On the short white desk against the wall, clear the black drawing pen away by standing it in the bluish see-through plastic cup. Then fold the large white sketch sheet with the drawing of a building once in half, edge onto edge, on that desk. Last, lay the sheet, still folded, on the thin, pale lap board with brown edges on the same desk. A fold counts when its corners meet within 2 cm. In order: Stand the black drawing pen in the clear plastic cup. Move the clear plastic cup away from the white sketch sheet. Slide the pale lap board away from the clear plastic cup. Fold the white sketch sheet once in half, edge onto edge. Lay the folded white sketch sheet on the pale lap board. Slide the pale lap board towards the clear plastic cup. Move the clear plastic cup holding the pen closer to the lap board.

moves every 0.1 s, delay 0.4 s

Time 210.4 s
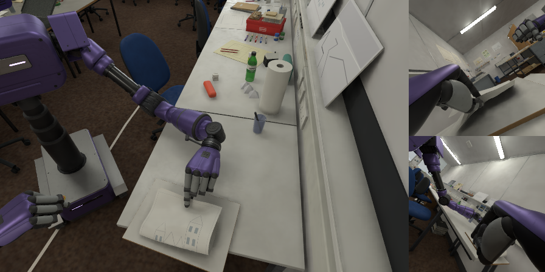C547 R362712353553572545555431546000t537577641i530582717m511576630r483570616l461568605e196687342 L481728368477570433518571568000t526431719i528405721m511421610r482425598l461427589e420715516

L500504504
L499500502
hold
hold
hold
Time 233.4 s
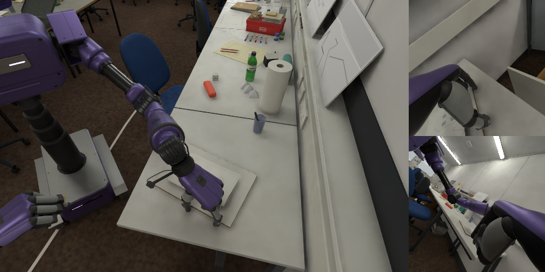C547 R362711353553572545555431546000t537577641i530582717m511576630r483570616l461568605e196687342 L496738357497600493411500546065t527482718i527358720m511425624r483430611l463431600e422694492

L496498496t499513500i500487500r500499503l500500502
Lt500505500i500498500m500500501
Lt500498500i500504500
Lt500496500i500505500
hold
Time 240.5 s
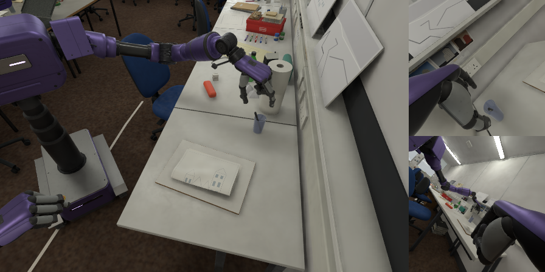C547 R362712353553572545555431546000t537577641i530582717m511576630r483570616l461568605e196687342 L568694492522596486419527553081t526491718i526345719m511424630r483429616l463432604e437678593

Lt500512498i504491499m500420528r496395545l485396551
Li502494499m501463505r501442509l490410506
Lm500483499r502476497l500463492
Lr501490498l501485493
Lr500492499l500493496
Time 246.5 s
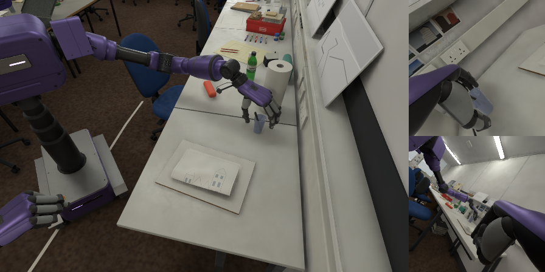C547 R362712353553572545555431546000t537577641i530582717m511576630r483570616l461568605e196687342 L575727488522597486419526552118t526490718i536346720m507346719r479346713l454353694e435691586

Lt500496500i500505500m500505500r499505500
Lt500496500i500505500m500505500r500505500
Lt500496500i500505500m500505500r500505500l500497499
Lt500496500i500505500m500505500r500505500
Lt500496500i500505500m500505500r500505500
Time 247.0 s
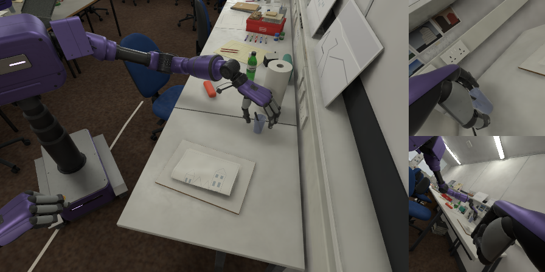C547 R362712353553572545555431546000t537577641i530582717m511576630r483570616l461568605e196687342 L575727488522597486419526552104t526484718i537353720m507354719r478354713l452346692e435690586

Lt500496500i500505500m500505500r500505500
Lt500496500i500505500m500505500r500505500
Lt500496500i500505500m500505500r500505500
Lt500496500i500505500m500505500r500505500
Lt500496500i500505500m500505500r500505500
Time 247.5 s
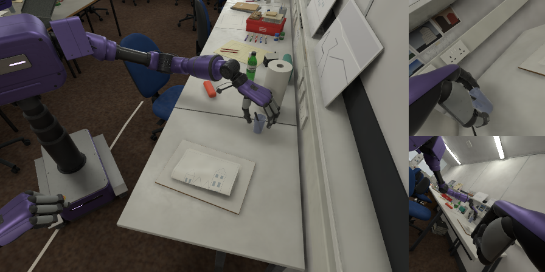C547 R362712353553572545555431546000t537577641i530582717m511576630r483570616l461568605e196687342 L575727488522597486419526552090t526478718i537361720m507363719r478362713l452345691e435690586

Lt500496500i500505500m500505500r500505500
Lt500496500i500505500m500505500r500505500
Lt500496500i500505500m500505500r500505500
Lt500496500i500506500m500505500r500505500
Lt500496500i500506500m500505500r500505500
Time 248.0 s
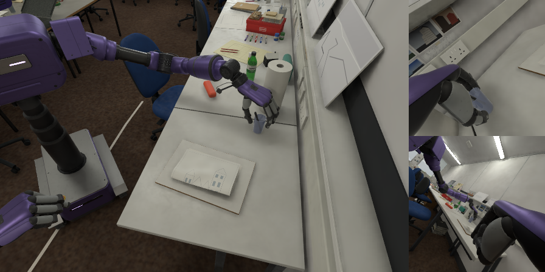C547 R362712353553572545555431546000t537577641i530582717m511576630r483570616l461568605e196687342 L575727488522597486419526552075t526471718i537369720m507371719r478371713l452345691e435690586

Lt500496500i500506500m500505500r500505500
Lt500496500i500506500m500505500r500505500
Lt500500499i500501500m500505500r500505500
Lt500499500i500502500m499500500r500505500
Lt500495499i500503499m500500499
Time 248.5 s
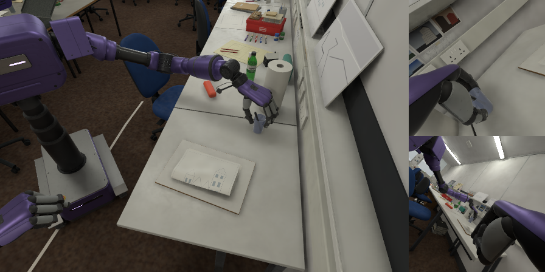C547 R362712353553572545555431546000t537577641i530582717m511576630r483570616l461568605e196687342 L575727488522597486419526552062t526466718i537377720m507379719r478378713l452345691e435690586

Lt500491499i500505499
Lt500489498m500502499
Lt501490499i500505499
Li500506499r500501500
Lm500503500
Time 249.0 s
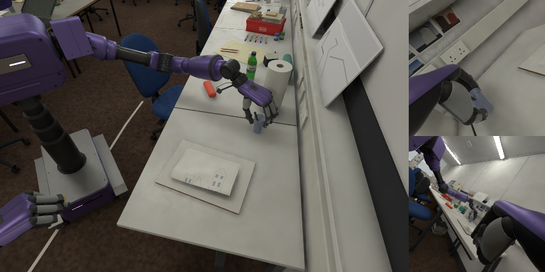C547 R362712353553572545555431546000t537577641i530582717m511576630r483570616l461568605e196687342 L575727488522597486419526552057t526465718i537381720m507382719r478386713l452345691e435690586

hold
hold
hold
hold
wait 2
L499489502
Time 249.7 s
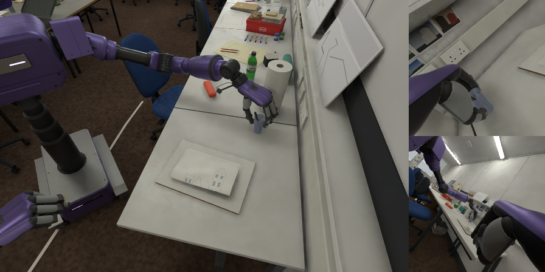C547 R362712353553572545555431546000t537577641i530582717m511576630r483570616l461568605e196687342 L575727488522597486419526552055t526463718i537381720m507383719r478387713l452345691e435690586

L497478503
L489472506500501500500e504489501
L477476508500502500500e499495508
L467488510500503501500e490519502
L461500511500503502500e485534496
L457508509501504504500e485528500
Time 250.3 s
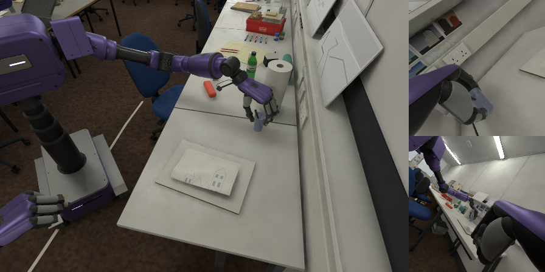C547 R362712353553572545555431546000t537577641i530582717m511576630r483570616l461568605e196687342 L574721488522597486419526552055t526463718i537381720m507383719r478387713l452345691e435689587

L456506508502504504500
L455502507502505505500
L456501505502505506500
L457503506503505506500
L456503509503505505500
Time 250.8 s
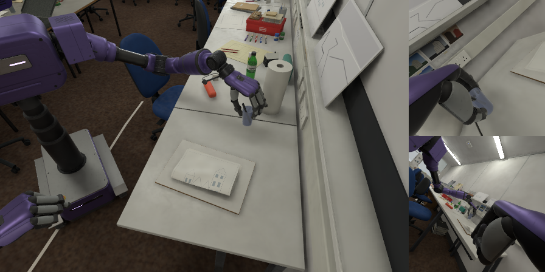C547 R362712353552572546555431546000t537577641i530582717m511576630r483570616l461568605e197687342 L556716494525595483422531555055t527463718i537381720m507383719r478387713l452345691e425700597

L455500510502505505500
L456499510502505505500
L457500511502505505500
L458503511502505505500
L466509509
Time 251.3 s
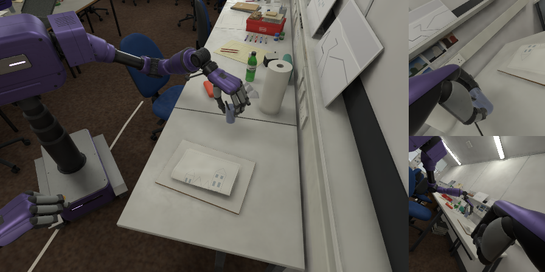C547 R361711353553572545555431546000t537577641i530582717m511576630r483570616l461568605e197687342 L530716500524595482426530560055t527463718i537381720m507383719r478387713l452345691e409713608

L475515506502503504500
L487519502
L495520500501502504500
L498515500
L498511501
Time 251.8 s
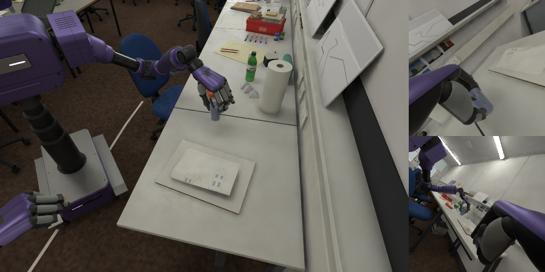C547 R362711353553572545555431546000t537577641i530582717m511576630r483570616l461568605e197687342 L512718505523596482429529564055t527463718i537381720m507383719r478387713l452345691e398719613

L499504501
hold
hold
L499499501
hold
